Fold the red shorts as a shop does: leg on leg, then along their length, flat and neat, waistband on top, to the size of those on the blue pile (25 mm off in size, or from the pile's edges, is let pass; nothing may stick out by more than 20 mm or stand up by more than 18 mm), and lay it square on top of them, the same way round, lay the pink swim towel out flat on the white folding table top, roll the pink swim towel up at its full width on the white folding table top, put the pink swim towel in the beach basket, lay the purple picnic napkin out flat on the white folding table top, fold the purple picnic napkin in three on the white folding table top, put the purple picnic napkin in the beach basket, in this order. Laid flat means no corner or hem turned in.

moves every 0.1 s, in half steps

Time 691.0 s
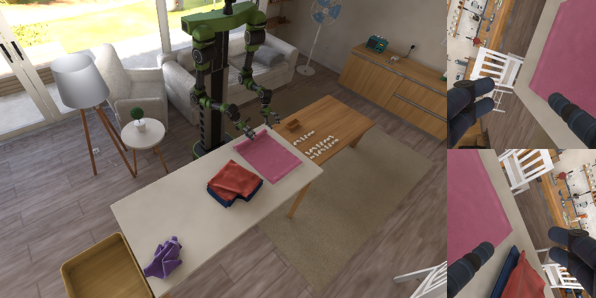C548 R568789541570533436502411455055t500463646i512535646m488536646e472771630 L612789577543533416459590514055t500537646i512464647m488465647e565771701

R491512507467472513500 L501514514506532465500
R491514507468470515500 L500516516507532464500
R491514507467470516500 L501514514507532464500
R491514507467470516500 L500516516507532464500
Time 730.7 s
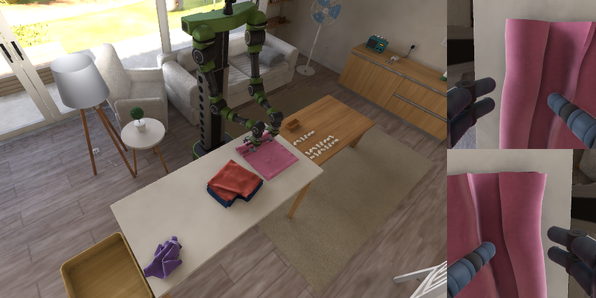C548 R566823553470586540448450569055t500463645i512536647m488535647e509768598 L601823581468586539554550433055t500537645i512465646m488464646e583767654

R491496515470500478500 L491498515471500477500
R486492518470500478500 L488496520471500477500
R486494518470500478500 L488494520471500477500
R488496520470500478500 L488496520471500477500
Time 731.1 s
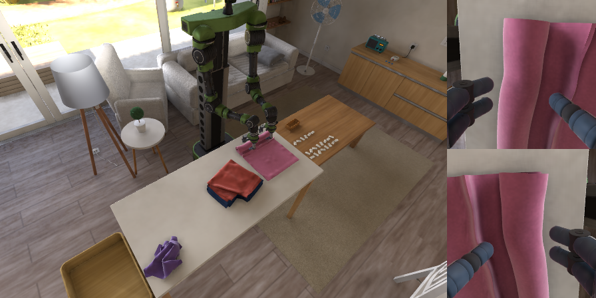C548 R565822555481595525443469576057t500462645i512537647m488536647e499772607 L599822583481595524560531426057t500538645i512463646m488463646e578771667

R489502519470500478500 L486502518470500478500
R489508519469500476500 L488510517469500476500
R489514519469500476500 L489514519469500476500
R488518517469500476500 L489518519470500475500
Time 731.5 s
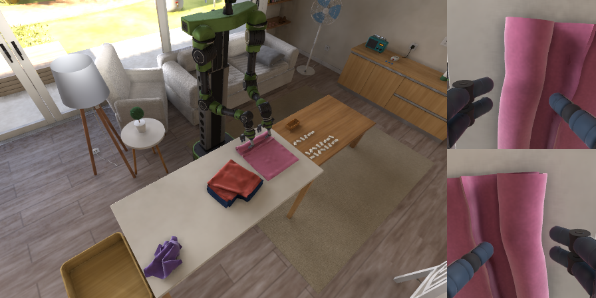C548 R563822558494600508440490580058t500462645i512537647m488536647e487773616 L597823586494600507563510423057t500538645i512463646m488463646e573773681

R488518517469500476500 L489518519470500475500
R488520517469500476500 L490520516470500475500
R492520516469500476500 L493518513467500475500
R494520512467500475500 L494520512467500475500
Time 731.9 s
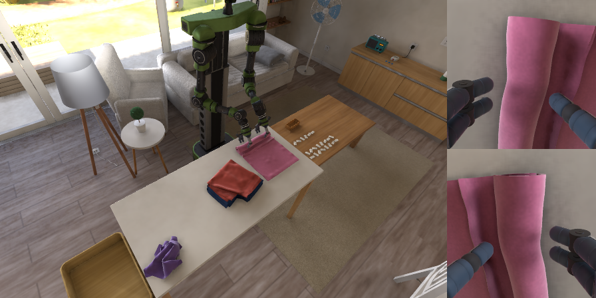C548 R561825560507599490441512580058t500462645i512537647m488536647e474772623 L596825588508599491563488423057t500538645i512463646m488463646e571773694

R496520511467500475500 L496520511467500475500
R497520510467500475500 L496520508467500475500
R501518507467500475500 L501518504466502473500
R505516503469498476500 L504514499467502475500
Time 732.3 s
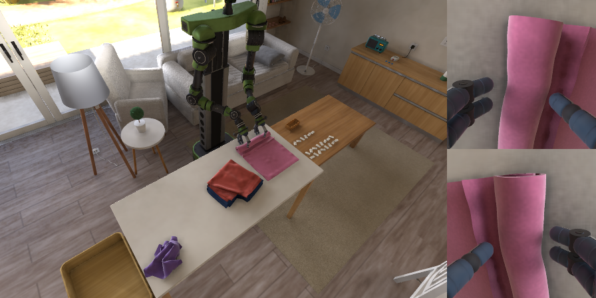C548 R560827560521594472445535576058t500462645i512537647m488536647e464770627 L595827589522594473560465428057t500538645i512463646m488463646e571771704

R507512502476498483500 L505512496478502482500
R507508502487498490500
L503506498495500497500
hold
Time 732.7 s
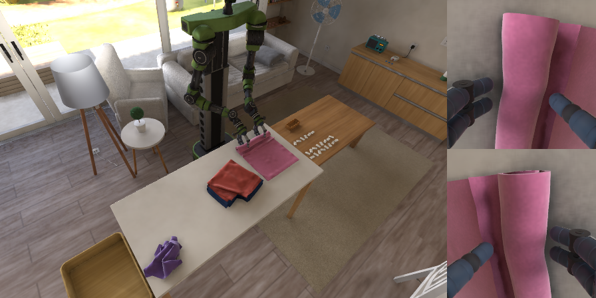C548 R561828560528588463447547571058t500462645i512537647m488536647e461769627 L595828588529588464556453431057t500538645i512463646m488463646e572771707

hold
hold
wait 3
L506504498
hold
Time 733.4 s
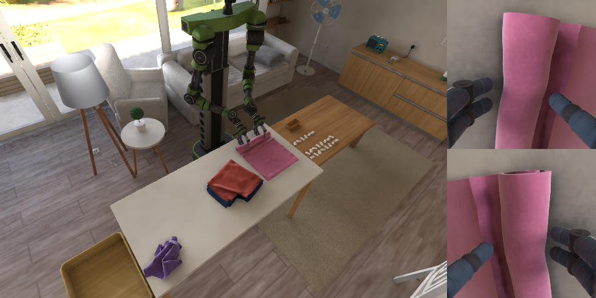C548 R561828560528588463447547571058t500462645i512537647m488536647e461769627 L595828588529588463556453432057t500538645i512463646m488463646e572771707

hold
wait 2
Rt500505500i500495500m500495500 Lt500495500i500505500m500505500
hold
Ri500495500m500495500 Lt500495500
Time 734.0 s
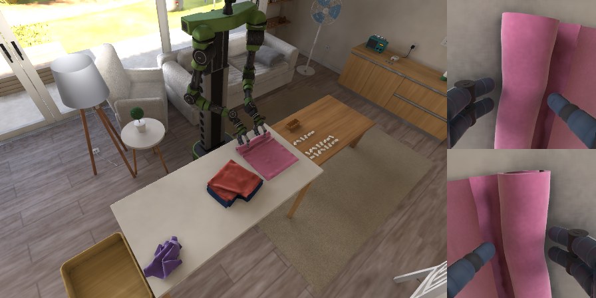C548 R561828560528588463447547571054t500464645i512535647m488535647e461769627 L595828588529588463556453432054t500536645i512465646m488464646e572771707

Rt500505500i500495500m500495500 Lt500495500i500505500m500505500
Rt500505500i500495500m500495500 Lt500495500i500505500m500504500
Ri500495500m500495500 Lt500495500i500505500m500505500
Rt500505500i500495500m500495500 Lt500495500i500505500m500504500
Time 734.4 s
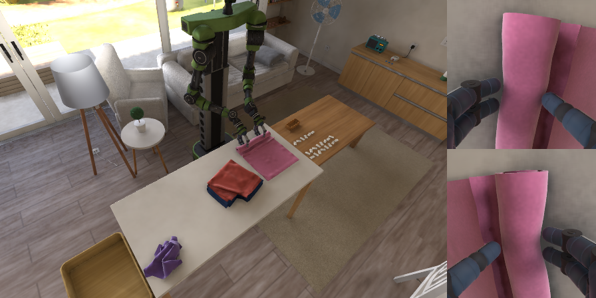C548 R561828560528588463447547571041t500470645i512529647m488528647e461769627 L595828588529588463556453432041t500529645i512471646m488470646e572771707

Rt500505500i500495500m500495500 Lt500495500i500505500m500504500
Ri500495500m500495500 Lt500495500i500505500m500504500
Rt500504500i500495500m500495500 Lt500495500i500505500m500504500
Rt500504500i500495500m500495500 Lt500495500i500505500m500504500
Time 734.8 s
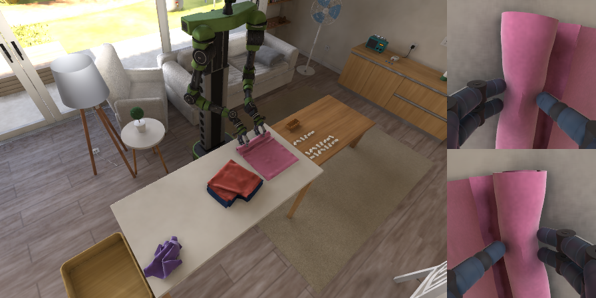C548 R561828560528588463447547571031t500475645i512523647m488523647e461769627 L595828588529588463556453432030t500523645i512477646m488475646e572771707

Rt500504500i500495500m500495500 Lt500495500i500505500m500504500
Rt500504500i500495500m500495500 Lt500495500i500505500m500504500
R503506500t500504500i500495500m500495500 L504504499t500495500i500505500m500504500
R504506499t500504500i500495500m500495500 L506506498t500495500i500505500m500504500
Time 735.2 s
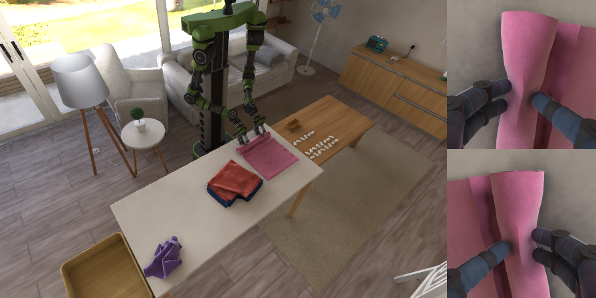C548 R561828560528588463447547571021t500480645i512518647m488517647e461769627 L595828588529588463556453432020t500518645i512482646m488479646e572771707

R506508498t500504500i500495500m500495500 L508506497t500495500i500505500m500504500
R508508497t500504500i500495500m500495500 L509508495t500495500i500505500m500504500
R508510497t500505500i500495500m500494500 L511508494t500495500i500505500m500504500
R508510497t500505500i500494500m500494500 L509510493t500494500i500505500m500505500
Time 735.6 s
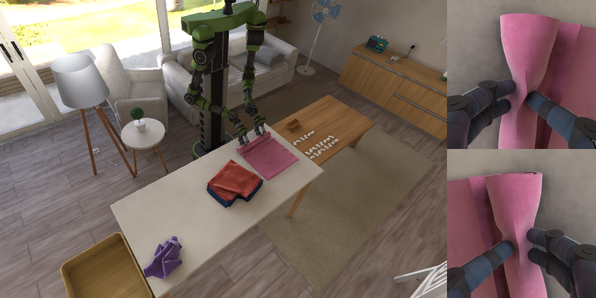C548 R561829560528588463447547571012t500483646i512513647m488513647e462769627 L596829588529588463556453432012t500514646i512486647m488483647e572771706

R508510497t500505500i500494500m500494500 L508510494t500494499i500506499m500505500
R508510497t500506499i500493499m500493499 L506508495t500493499i500507499m500505500
Rt500502499i500493499m500492499 Lt500498499i500507499m500506500
Ri500492499m500492499 Li500502499m500507499
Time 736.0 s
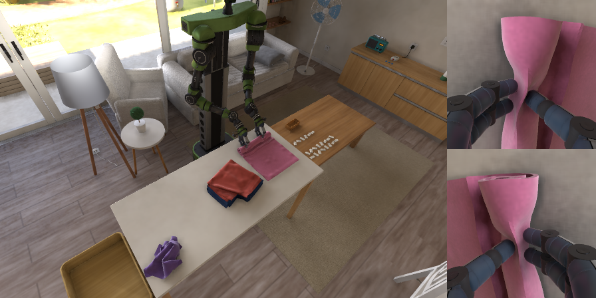C548 R562829559528588463447547571008t500484647i512510648m488509648e463769627 L596830587529588463556453432009t500512647i512488648m488485648e571771705

Ri500492499m500492499 Lm500507499
Ri500492499m500492499 Lm500508499
Rt500506498i500495498m500495498
Rt500511496i500493496m500493496 Lm500508499
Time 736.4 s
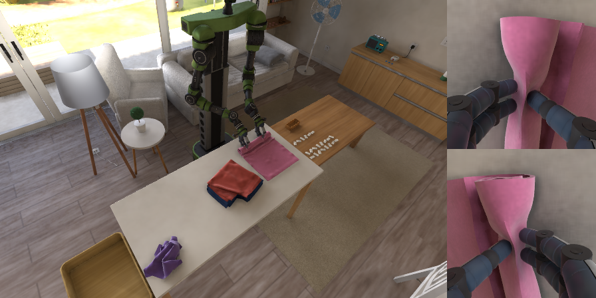C548 R562829559528588463447547571007t500481647i512506648m488505649e463769627 L596830587529588463556453432009t500514647i512487647m488489648e571771705

R503504500m500493496 Lt500495498m500504498
Lt500492497i500505498m500506497
R503504500501500502500 L504504499501500502500t500490496i500507498m500507497
R503502500513500510500 L507502499513500510500t500490496
R503500500525500519500 L507500499525500519500
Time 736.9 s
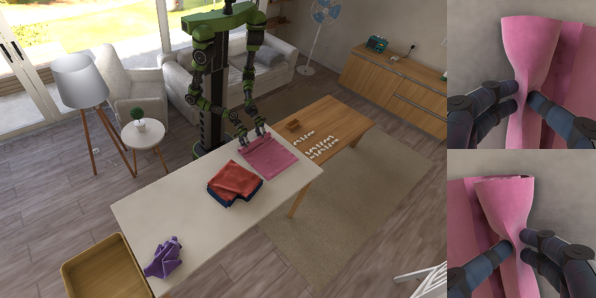C548 R562829559527589464447545571006t500482646i512507647m488505648e463770627 L596830587528589464556455431007t500514647i512489647m488489648e571771705

R504498499534500527500 L506496498534500527500i500505498
R506498501538500529500t500510497 L505496496538500531500
R506498501540498532500 L503496498539500533500m500508497
R506496501542498531500 L503496498539502533500
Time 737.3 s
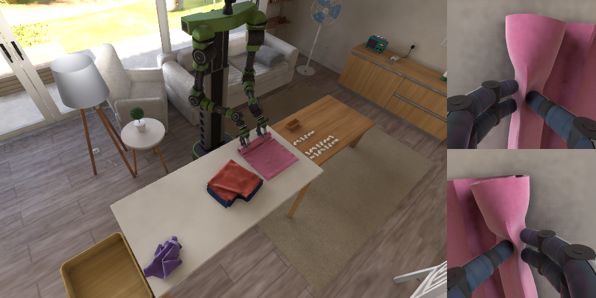C548 R561829559514597482442523578006t500484646i512507648m488506648e471771625 L597829587514597482562477425007t500513646i512488647m488489648e571772697

R506496501542498531500 L504498499540502532500
R504498502542498531500 L504498499540502532500
R504498502540500532500 L504498499540500532500
R506498501540500532500 L504498499539500533500
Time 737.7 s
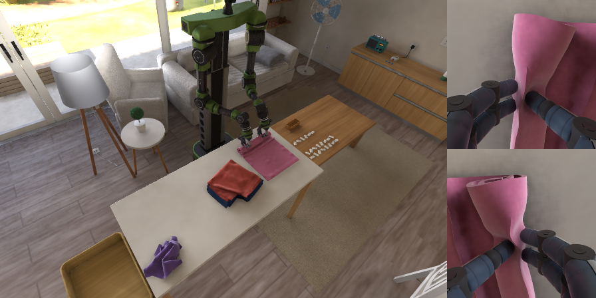C548 R561828559497600505440495580005t500484646i512507648m488506648e483773619 L596828587497600504563505423007t500512646i512488647m488489648e572773685

R504500499540500532500 L504498499539500533500
R504500499540500532500 L504500499539500533500
R503502498540500532500 L503500498540500532500
R503502498540500532500 L503500498540500532500
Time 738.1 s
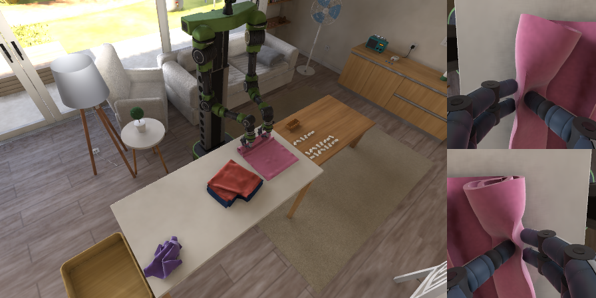C548 R561827560481595526443467576005t500485645i512508648m488507648e495772610 L596828588479595525560533427006t500511645i512488647m488488649e576772671

R502502499542500531500 L503500498540500532500
R503502500542500531500 L504502499539500533500
R503502500540500532500 L504502499539500533500
R503504500539500530500 L504504499538500531500
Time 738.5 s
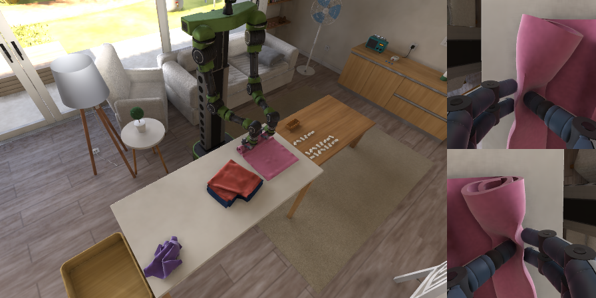C548 R561827560466582547451442565004t500486645i512508648m488507649e507769601 L595827588463582545551558437006t500510645i512487648m488488649e582768657

R503504500539500530500 L503504500538500531500
R503504500539500530500 L503504500538500531500
R503504500539500530500 L503504500539500530500
R502504499538500529500 L503504500536500530500
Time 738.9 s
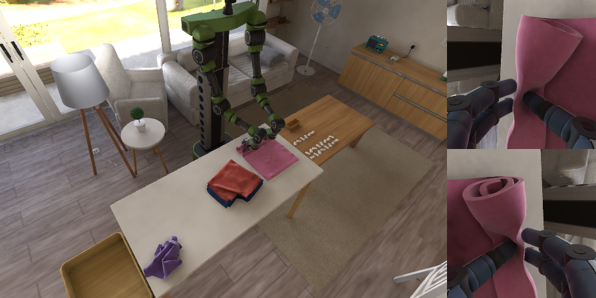C548 R561826560453563562462422550004t500487645i512509648m488508649e517764591 L595827588451563560540578451006t500510645i512487648m488487649e588761644

R502502499529500520500 L501502502527500522500
hold
R501502502
hold
